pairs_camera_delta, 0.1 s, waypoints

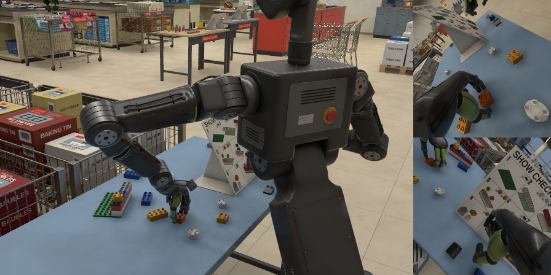R 207 104 1589, -2 94 35, -96 -12 26, 26, tips 16 18 106, 16 76 108, 6 43 74, -10 40 67, -21 39 60. L -91 256 1383, -2 93 36, -40 32 -86, 47, tips 15 -16 125, 24 -77 125, 6 -78 125, -10 -40 66, -21 -39 60. Base. Camera 748, 2 -94 -35

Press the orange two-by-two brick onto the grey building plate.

R: position x=-1 y=+0 z=+0 grip=+1 thumb thumb_x=+1 thumb_y=-1 thumb_z=+0 index index_x=+0 index_y=+0 index_z=+0 middle middle_x=+0 middle_y=+0 middle_z=+0 ring ring_x=+0 ring_y=+0 ring_z=+0 little little_x=-1 little_y=+1 little_z=-1 | L: position x=+0 y=+1 z=+0 grip=-15 thumb thumb_x=+0 thumb_y=-12 thumb_z=+0 index index_x=+0 index_y=+11 index_z=+0 middle middle_x=+0 middle_y=+12 middle_z=+0 ring ring_x=+0 ring_y=+0 ring_z=+0 little little_x=+0 little_y=-1 little_z=-1 | base forward=+0 left=+0 turn_left=+0.0
